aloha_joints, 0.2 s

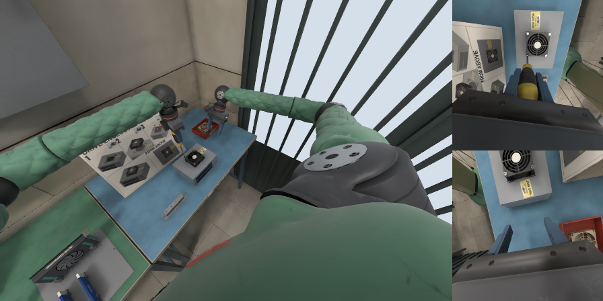R joints 38 64 -46 105 93 -82 -76, 680 -400 164, -11 41 -91, 96 28 1, 66. L joints 76 12 -84 101 77 -95 2, 655 -183 262, -1 -1 -100, -100 -8 1, 29. Torso joints 875. Base. Head -38 50. Camera 126 -54 769, 50 -39 -77, -62 -79 0
[1.319, 0.210, -1.461, 1.770, 1.340, -1.663, 0.040, 0.27, 0.660, 1.120, -0.809, 1.826, 1.620, -1.437, -1.329, 0.60, 0.875, 0.000, 0.000, 0.000, -0.664, 0.872]

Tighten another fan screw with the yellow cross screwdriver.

[1.288, 0.208, -1.427, 1.774, 1.312, -1.692, 0.496, 0.00, 0.660, 1.119, -0.809, 1.826, 1.619, -1.436, -1.329, 0.60, 0.876, 0.000, 0.000, 0.000, -0.664, 0.872]
